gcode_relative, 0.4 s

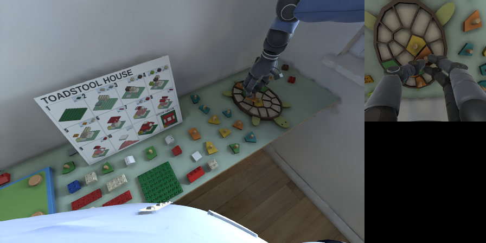R 739 -187 73, -1 0 -100, -57 82 0, 0, tips 0 -11 176, 15 14 179, -15 6 176. Base. Camera 127 11 612, 56 13 -82, 22 -97 0

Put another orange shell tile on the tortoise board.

G91 G1 X-0.3 Y1.0 Z-12.5 A-0.1 B0.0 C-0.5 S0.0
